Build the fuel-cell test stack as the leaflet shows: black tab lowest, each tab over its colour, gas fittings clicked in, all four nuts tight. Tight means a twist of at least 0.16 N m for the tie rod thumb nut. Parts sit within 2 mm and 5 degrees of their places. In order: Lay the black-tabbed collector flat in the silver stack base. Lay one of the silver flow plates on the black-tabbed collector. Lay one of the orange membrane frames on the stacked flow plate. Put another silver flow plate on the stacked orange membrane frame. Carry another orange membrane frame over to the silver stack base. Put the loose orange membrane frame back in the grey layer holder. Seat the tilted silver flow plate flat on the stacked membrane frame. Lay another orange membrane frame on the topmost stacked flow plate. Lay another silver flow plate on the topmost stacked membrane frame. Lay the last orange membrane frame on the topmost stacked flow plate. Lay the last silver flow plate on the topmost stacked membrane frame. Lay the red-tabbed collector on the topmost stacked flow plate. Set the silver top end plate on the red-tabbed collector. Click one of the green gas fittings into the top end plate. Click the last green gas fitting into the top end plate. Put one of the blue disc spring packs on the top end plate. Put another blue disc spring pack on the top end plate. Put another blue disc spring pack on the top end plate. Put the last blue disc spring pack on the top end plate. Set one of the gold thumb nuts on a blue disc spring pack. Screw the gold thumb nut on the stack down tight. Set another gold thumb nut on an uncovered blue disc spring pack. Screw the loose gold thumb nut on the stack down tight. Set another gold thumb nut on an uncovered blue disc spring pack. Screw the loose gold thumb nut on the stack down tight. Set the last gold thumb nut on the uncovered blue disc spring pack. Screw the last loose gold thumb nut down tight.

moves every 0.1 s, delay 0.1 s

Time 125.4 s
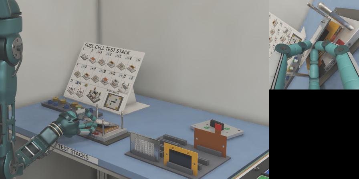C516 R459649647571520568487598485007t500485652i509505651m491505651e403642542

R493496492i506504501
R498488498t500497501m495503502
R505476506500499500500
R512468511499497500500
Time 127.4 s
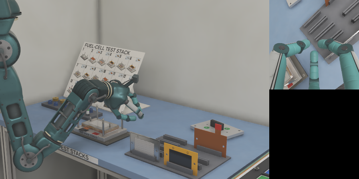C516 R504627608561572533476556421019t500481653i515509652m485509653e419642560

R523498475485503512500
R524498474487503513500
R525498473489504514500
R526499472490506515500
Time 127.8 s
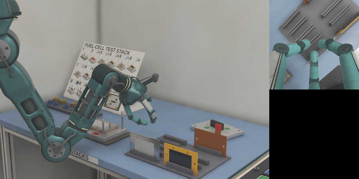C516 R515626597547587514465533413019t500481653i515509652m485509653e440636564

R527498471491508515500
R527498470494509515500
R528498469496510514500
R529503468497510514500
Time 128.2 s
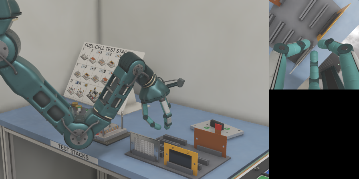C516 R528626582524597498447511416019t500481653i515509652m485509653e462622563

R528509468499511513500
R521516476500509509500
R512521487501505504500
R504517495
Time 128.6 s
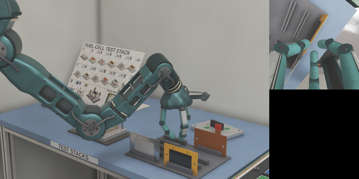C516 R537631571509599495436501423019t500481653i515509652m485509653e469616559

hold
R500501501
hold
hold
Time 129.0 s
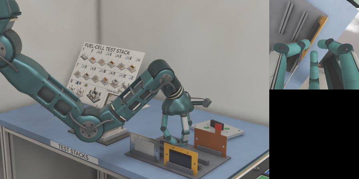C516 R537634571509599495436502424019t500481653i515509652m485509653e468617558

hold
R500506501t500502499i499499499m501499499
R499513501t500505498i495497498m506497498
R499516500t500502500i499500500m501499500
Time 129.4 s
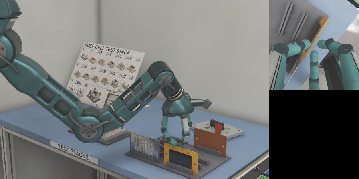C516 R537637571509599495436502424016t500483652i514508652m486508652e467618558

R500514500t500503499i496498498m504497498
R501508500t500499501i502501501m498501501
R500503500
hold
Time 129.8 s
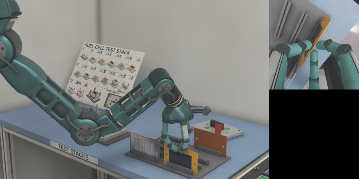C516 R537641571509599495436502424013t500485652i512507651m488507651e465620558

Rt500502500i500500501m501499501
Rt500505500i497498500m504498500
Ri496498500
Rt500505500i496498500m505497500
Rt500505500i496498500m504498500
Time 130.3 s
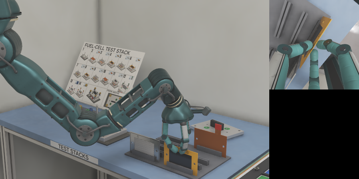C516 R537641571509599495436502423009t500488652i512507652m489506652e465620558

Rt500503500i496498500m504497500
Rt500499500i496497500m500500499
Ri495497500
Rt500502499i497498499m502499499
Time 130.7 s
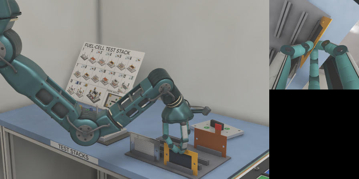C516 R537641571509599495436502423004t500489653i508505653m491505653e465620558

Rt500508497i494496496m508495497
Rt500513494i488493491m514492492
Rt500516492i484491488m517490489
R500498500t500515492
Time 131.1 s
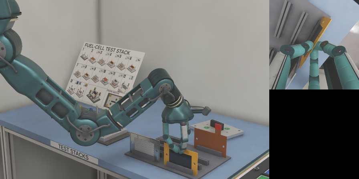C516 R537641571509599495436502423000t500490653i507504652m493504652e465620558

R500488500i485491490
R500475500
R499462501i486492490
R497453503499500499500
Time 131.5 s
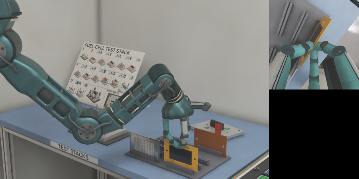C516 R537634571509599495436502424000t500491653i506504652m494504652e469616559

R493452508498496496500
R488457513498492492500
R482470519498490489500
R478483524499489488500
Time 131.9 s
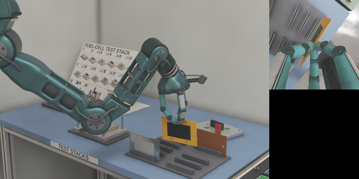C516 R534616574517598494441505420000t500491653i506504652m494504652e473611561

R476495527500489487500
R475502528502489486500
R475505527504490486500
R476505526506491487500
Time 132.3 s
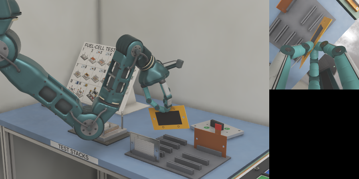C516 R524612586538593499457516411000t500491653i506504652m494504652e465619566

R476505526507492487500
R477505526509493487500
R477505525511494488500
R477504524512495489500
